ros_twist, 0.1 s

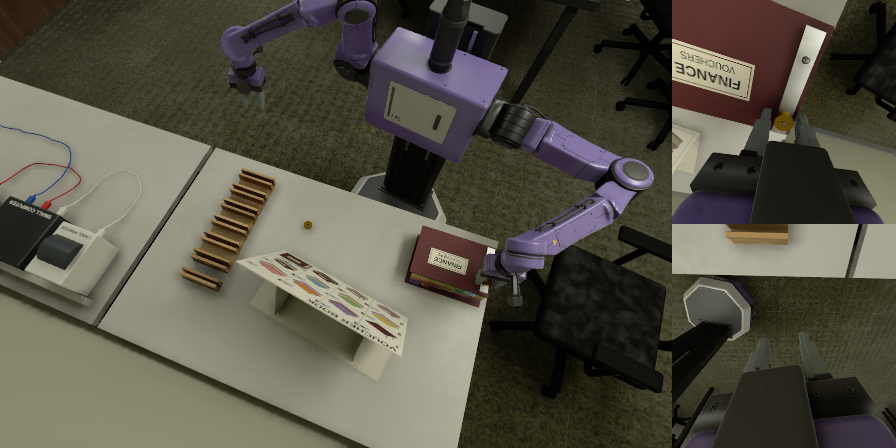R 299 -471 202, 0 0 -100, 37 -93 0, 42. L 415 387 97, 0 0 -100, -30 95 -1, 36. Base. Camera 886 173 1048, -38 -22 -90, -52 86 1

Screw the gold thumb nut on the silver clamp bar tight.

right_twist: {linear: {x: 0.000, y: 0.000, z: 0.000}, angular: {x: 0.00, y: 0.00, z: 0.00}}
right_gripper: {position: 0.042}
left_twist: {linear: {x: -0.007, y: -0.005, z: 0.001}, angular: {x: 0.02, y: -0.01, z: 1.96}}
left_gripper: {position: 0.036}
cmd_vel: {linear: {x: 0.000, y: 0.000}, angular: {z: 0.00}}
